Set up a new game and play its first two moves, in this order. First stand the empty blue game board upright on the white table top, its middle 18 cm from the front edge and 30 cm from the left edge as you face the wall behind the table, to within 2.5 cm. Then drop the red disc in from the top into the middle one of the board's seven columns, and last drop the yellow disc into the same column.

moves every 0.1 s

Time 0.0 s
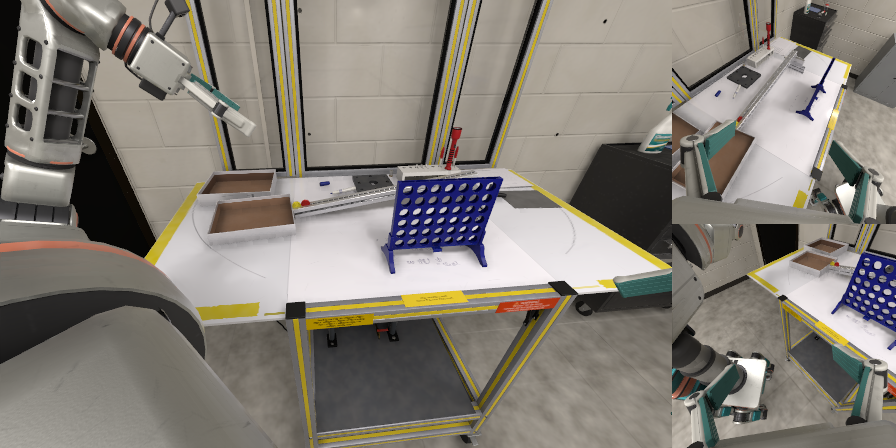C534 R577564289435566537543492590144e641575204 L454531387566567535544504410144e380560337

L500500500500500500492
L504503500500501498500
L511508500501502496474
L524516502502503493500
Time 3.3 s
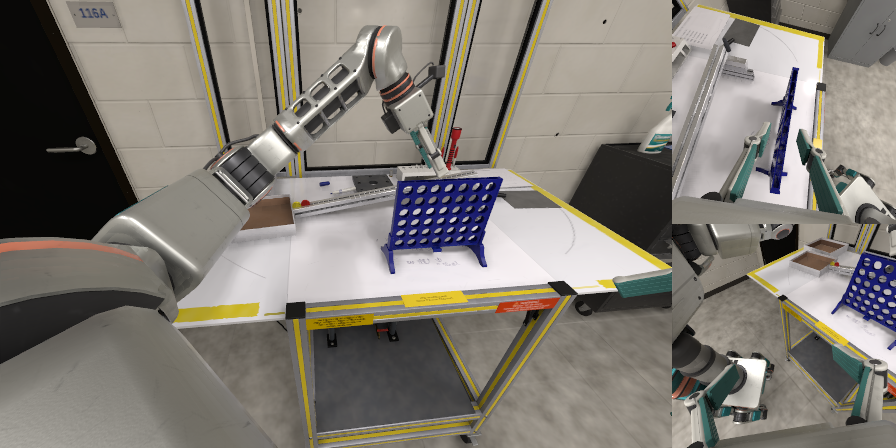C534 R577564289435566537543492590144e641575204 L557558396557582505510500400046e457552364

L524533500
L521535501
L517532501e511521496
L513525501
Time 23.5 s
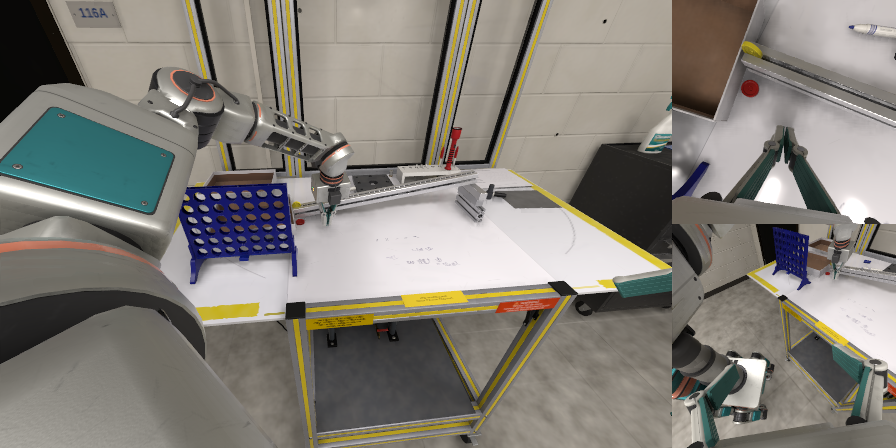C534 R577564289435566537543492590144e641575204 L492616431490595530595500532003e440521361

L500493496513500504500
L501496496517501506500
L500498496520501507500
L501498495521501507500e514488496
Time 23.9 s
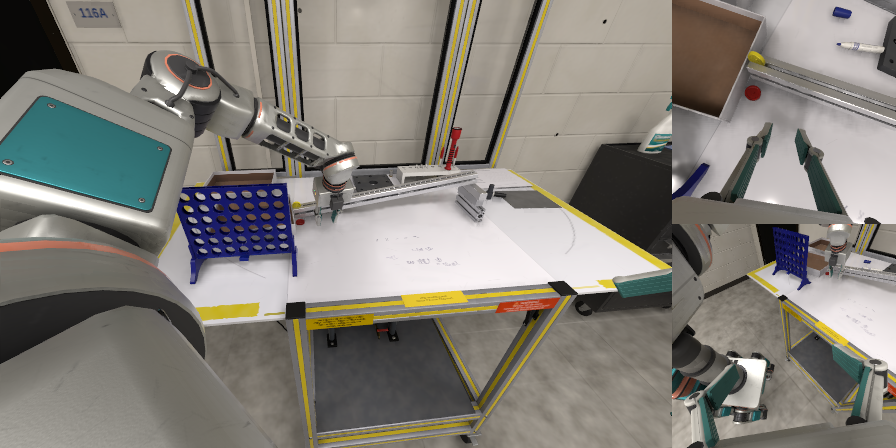C534 R577564289435566537543492590144e641575204 L492615430485587546595500531040e441515359

L500499495522500507500e514494498
L501499495522500507500e517499500
L501499495522500507500e518503501
L502499495520501507500e519506502
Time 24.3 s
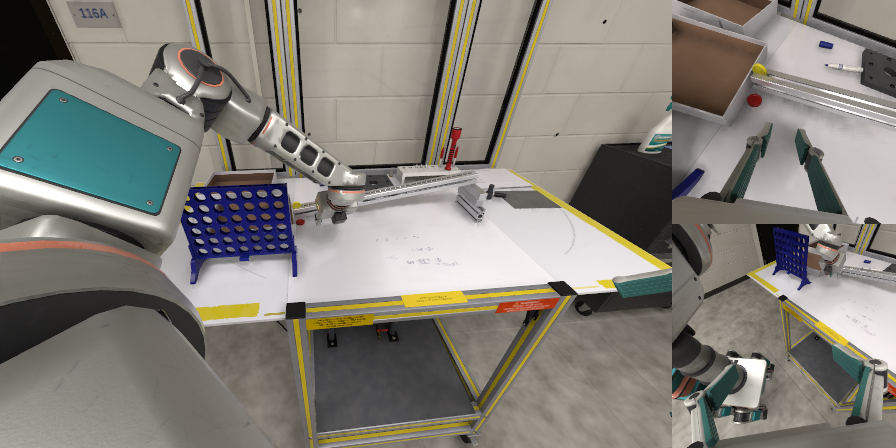C534 R577564289435566537543492590144e641575204 L492614428479572566595499531041e446514359

L501499496516501505500e516507502
L501499497512501504500
hold
L500500499504500502500
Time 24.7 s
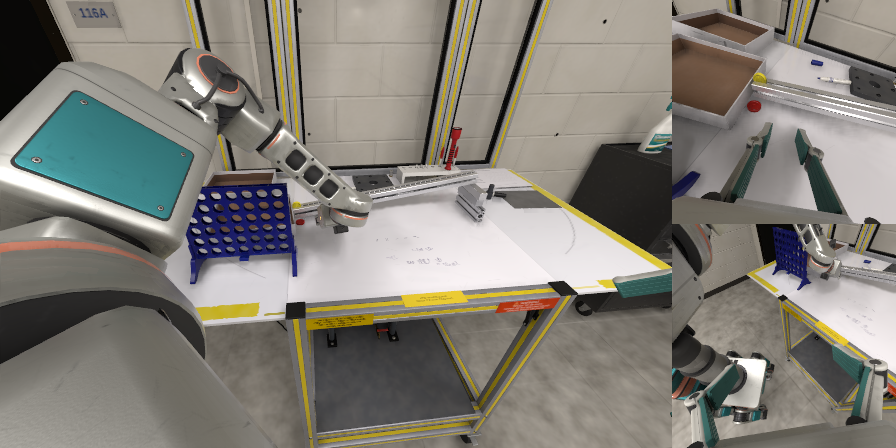C534 R577564289435566537543492590144e641575204 L492614427476560577595499530041e451516359

hold
hold
hold
hold
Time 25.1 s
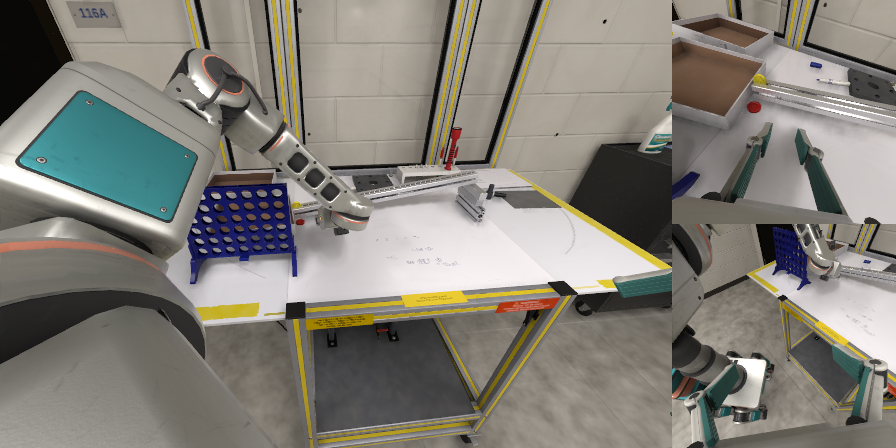C534 R577564289435566537543492590144e641575204 L493614427476558577595500530041e452516359

L499500501498498498494
L498500502497496497500
L495500504494492494500
L493500505492489492500
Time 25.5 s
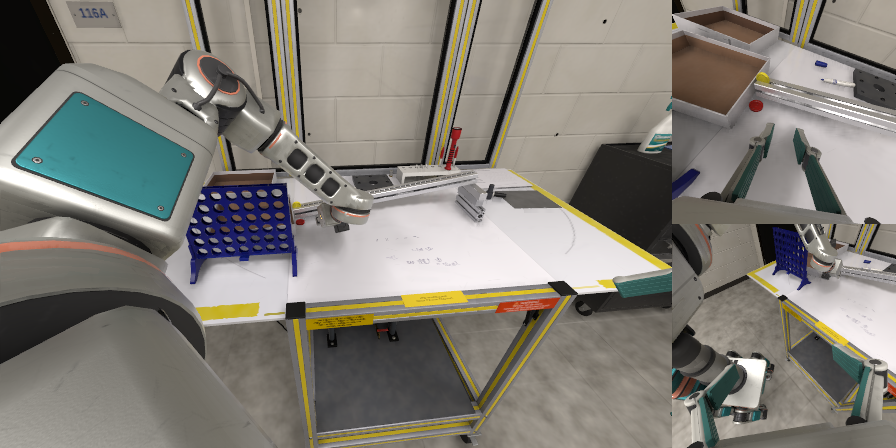C534 R577564289435566537543492590144e641575204 L492614428474563573593497536035e450516359

L492501506489486490500
L491501506488485489500
L491501506487484489500
L491501506487484489500
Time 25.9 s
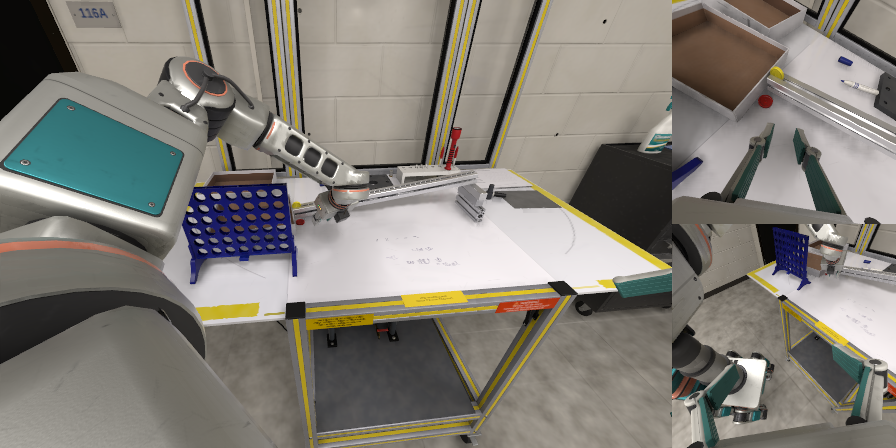C534 R577564289435566537543492590144e641575204 L489614430470575559585493552035e446518360

L491501507488484489500
L491502507488484489500
L490502507488484489500
L490502507487484489500
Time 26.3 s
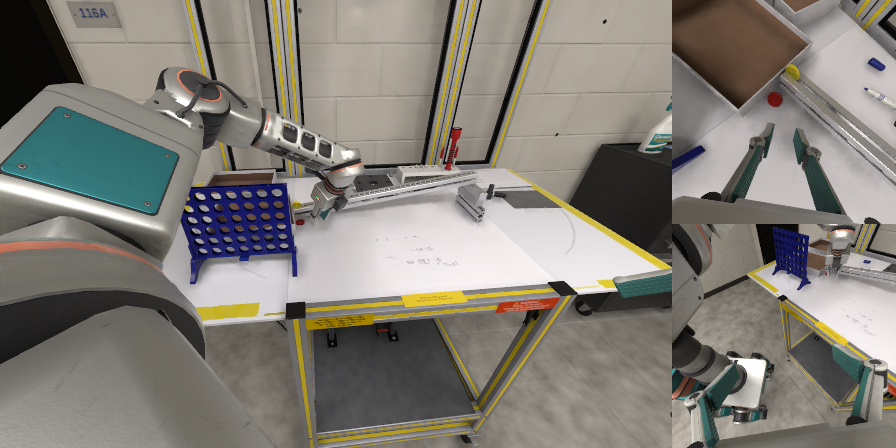C534 R577564289435566537543492590144e641575204 L486615432471586542573491568035e443521361

L489502508487484489500
L489503508488484489500
L489504508488484489500
L489504508488484489500e506510503
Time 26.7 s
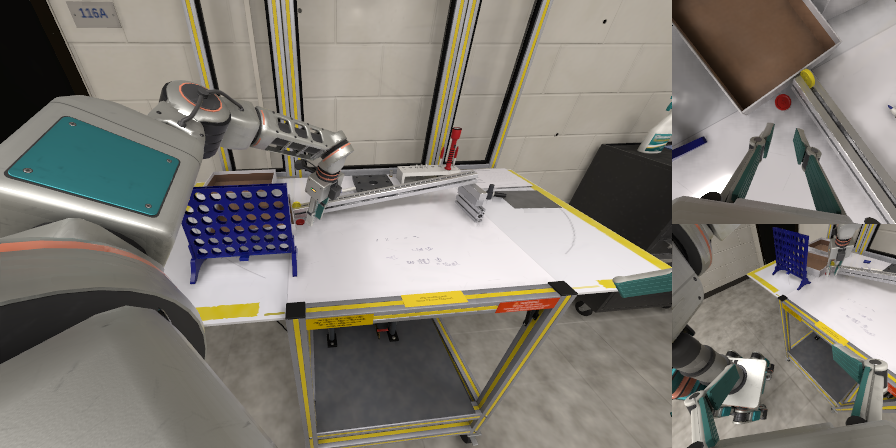C534 R577564289435566537543492590144e641575204 L482616435476594524558494581035e442525362

L489504508488485489500e515504502
L491504508489486490500e522499499
L494502507492489491500e524497500
L496500506495491494500e519497498
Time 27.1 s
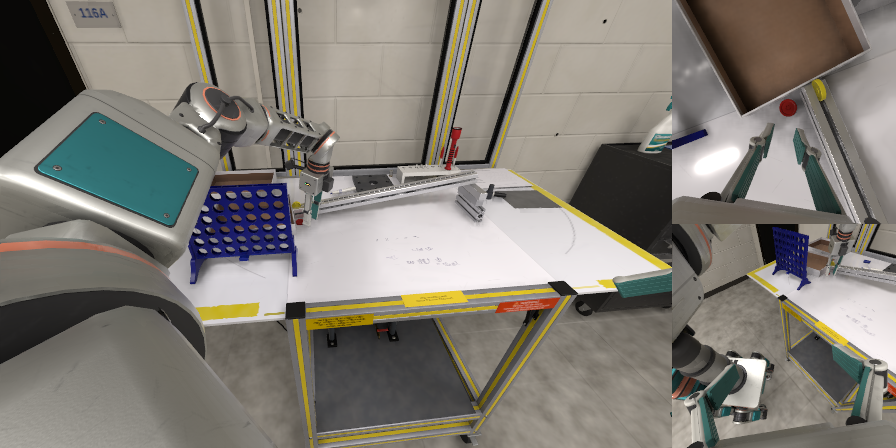C534 R577564289435567537543492590144e640575204 L479617437484598509544499590035e448526362

L498499504497495496500e514497498
Le509498499
L500500501499499499500
hold
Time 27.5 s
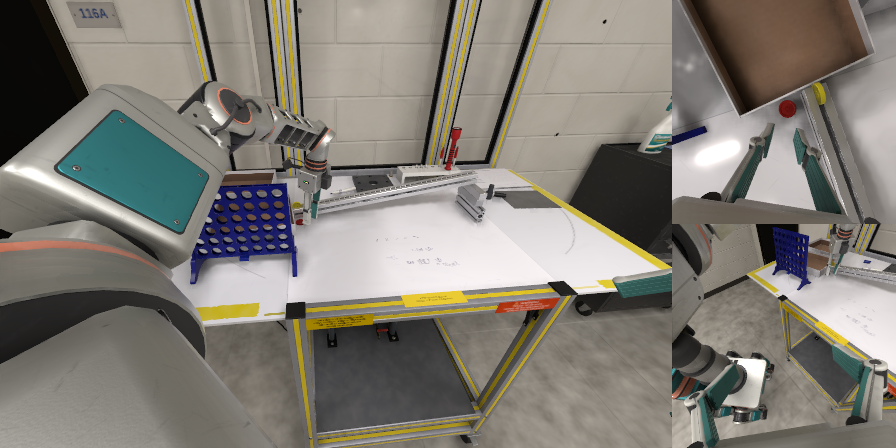C534 R577564289435566537543492590144e641575204 L479617438486599507541500591035e451526362

hold
hold
L496504500e502498499
L493507502e505499499
L489510503e507499499
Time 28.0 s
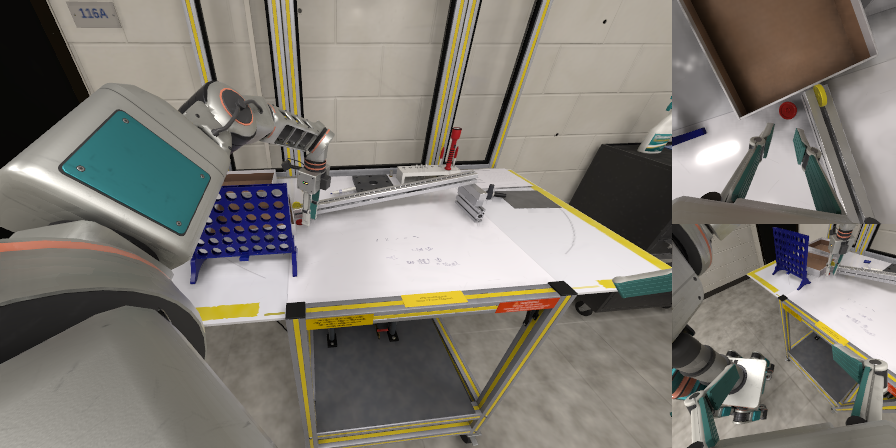C534 R577564289435566537543492590144e641575204 L478618438486599506541500591035e452526362

L489509504e505500499
L489507504e504500499
L490505503e503500500
L492503503
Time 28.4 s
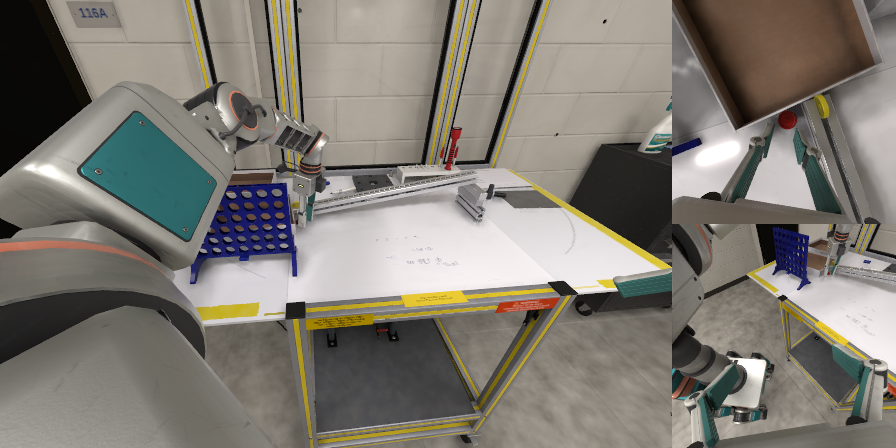C534 R577564289435566537543492590144e641575204 L474621439486599506541500591035e454526362

L493502503
L495501502
L496501501501500500500
hold
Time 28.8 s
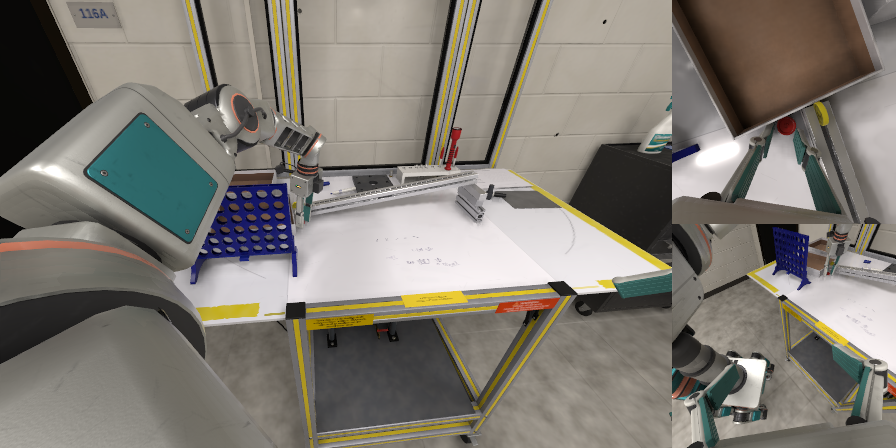C534 R577564289435566537543492590144e641575204 L472622440486599507541500591034e454526362

hold
hold
L500500500500500500484
hold
hold
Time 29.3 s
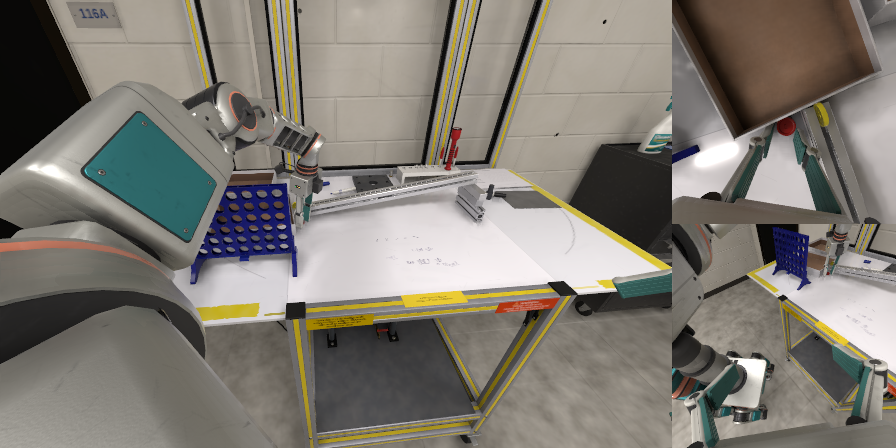C534 R577564289435566537543492590144e641575204 L472622440486599507541499591034e453526362

hold
hold
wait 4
L507500497
L514499495499501500500e503501499
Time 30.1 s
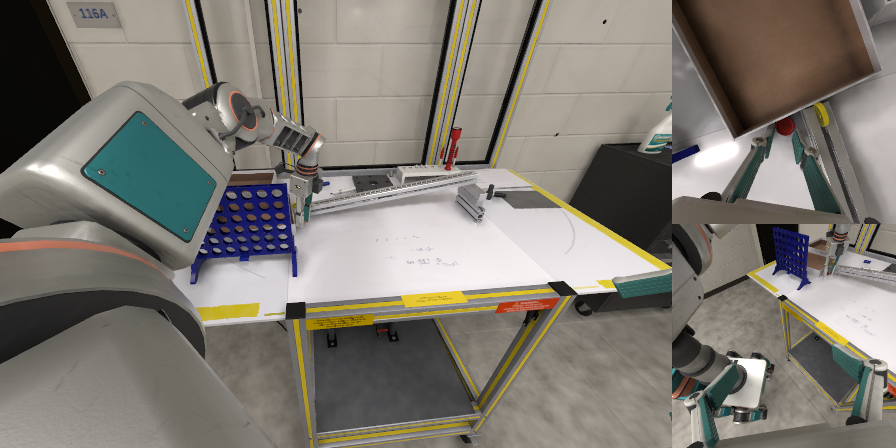C534 R577564289435566537543492590144e641575204 L472622440486599507541499591030e453526362

L519498493499503501500e502500498
L519498492500506501500
L516499492500510500500
L514499492500514500500e491495499
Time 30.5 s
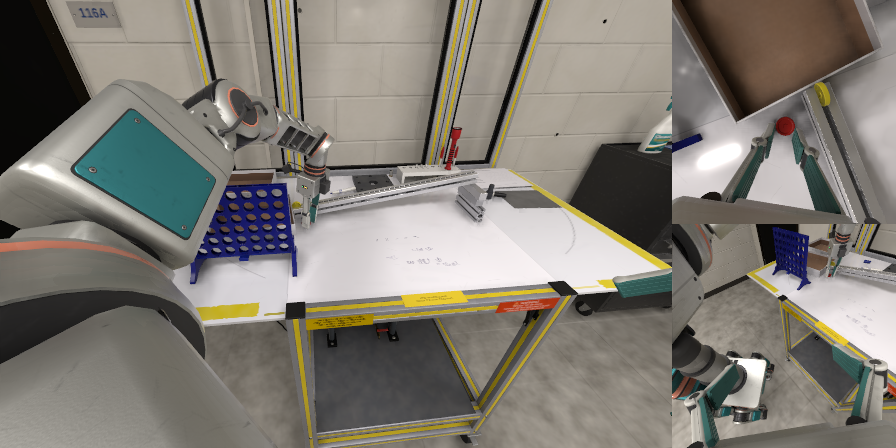C534 R577564289435566537543492590144e641575204 L478621437486599508546500589030e454524361

L513500492500516500500
L513500493500517500500
L513500493500517500500
L513499492500517500500
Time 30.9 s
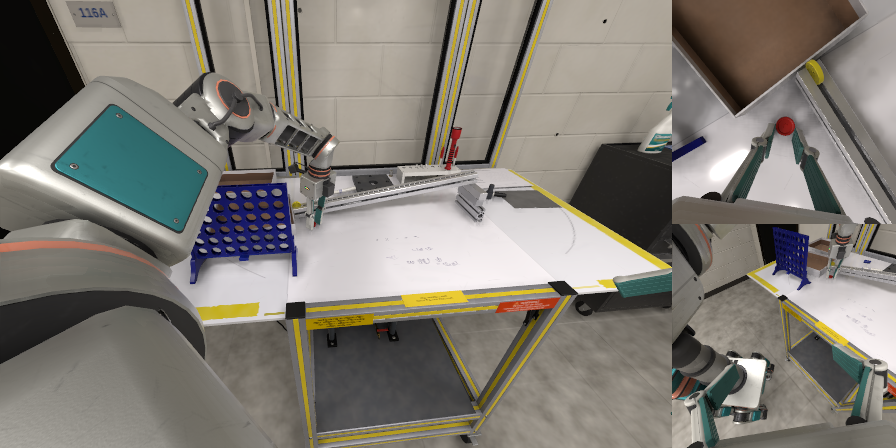C534 R577564289435566537543492590144e641575204 L482621435487599510562500578030e452523361

L513500491500517500500
L513500491500517500500e493495499
L513500491500517500500e491499501
L513500492500517500500
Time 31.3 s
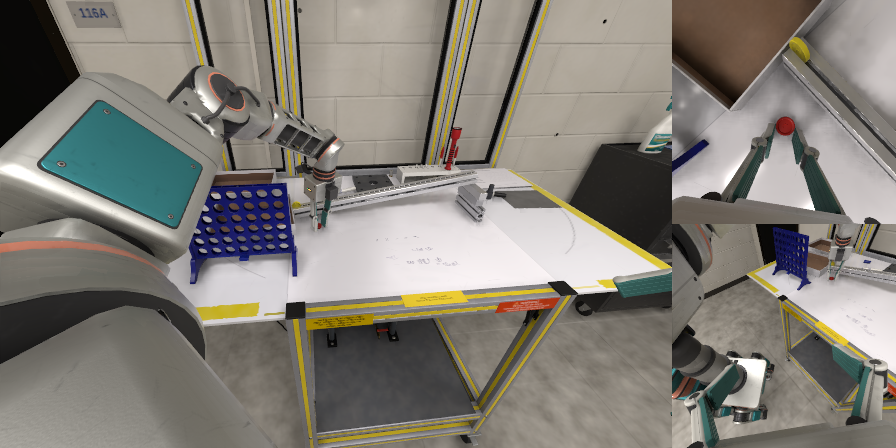C534 R577564289435566537543492590144e641575204 L487621432489599513576500565030e450521361

L513500492500517500500
L513500492500516499500
L510501494500513500500
L507502496
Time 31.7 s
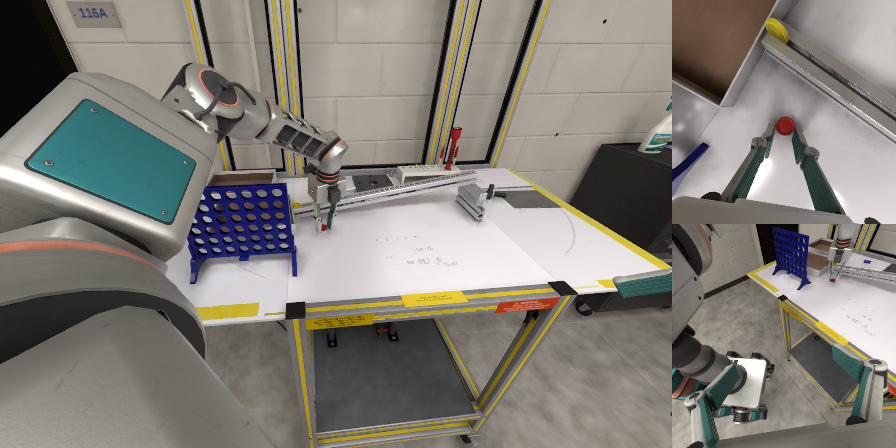C534 R577564289435566537543492590144e641575204 L491621429492599514587500550030e448520361

L504502498500505500500
L502502499500502500514
L500501500500501500510
L500501500
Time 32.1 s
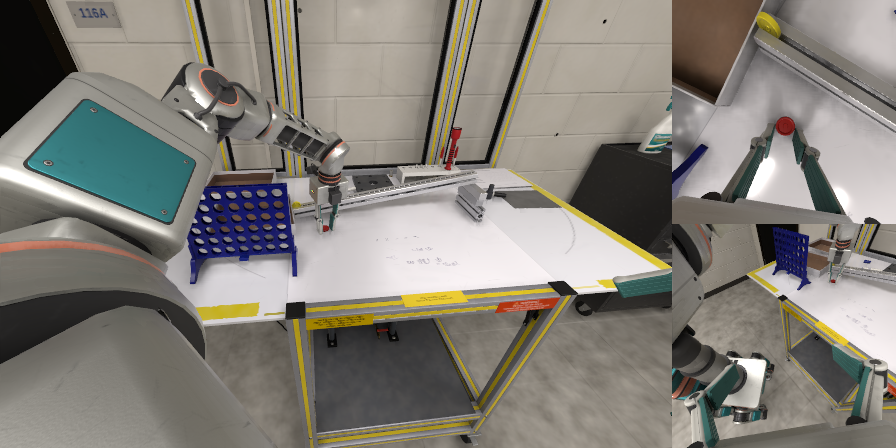C534 R577564289435566537543492590144e641575204 L492621429492599515589500546039e448520361

hold
L500499500
L500493499503501501500
L500487499506501502500
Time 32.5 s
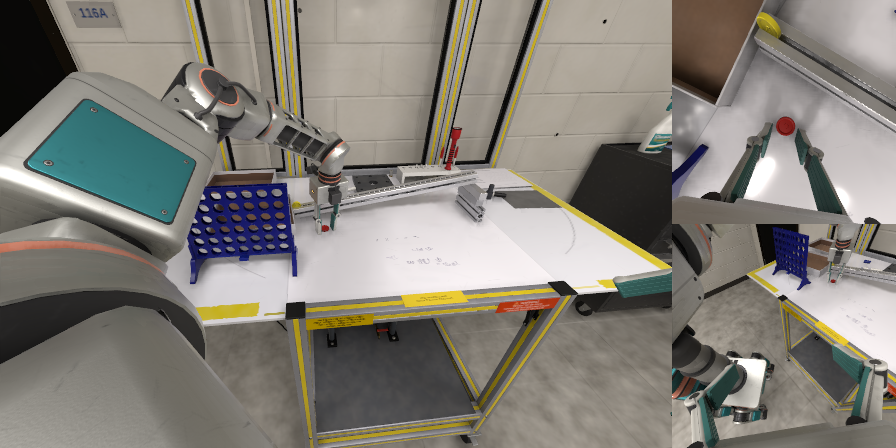C534 R577564289435566537543492590144e641575204 L492621429492599515589500546040e448519360

L500486498511503505500e495481493
L500488498516503507500e495482493
L501493498519504508500e494485494
L501495499521505508500e496488495
